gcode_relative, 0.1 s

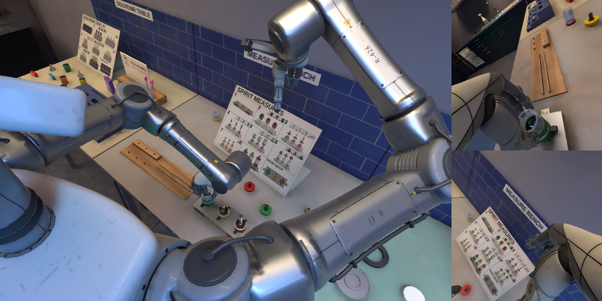R 600 -207 500, 0 0 -100, 100 0 0, 104, tips 9 -10 133, 25 112 135, 7 113 135, -11 113 131. L 504 -21 86, 0 0 -100, 6 -100 0, 34, tips 14 -25 134, 26 -75 136, 6 -75 135, -11 -47 60. Base. Camera -2 -281 892, 65 24 -72, 36 -93 1

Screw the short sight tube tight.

T2 G91 G1 X0.0 Y0.0 Z0.0 A0.0 B0.0 C0.0 S36.2
T2 M100 (thumb) -0.2 1.0 0.1
T2 M100 (index) 0.3 -1.1 0.0
T2 M100 (middle) 0.0 -1.0 0.1
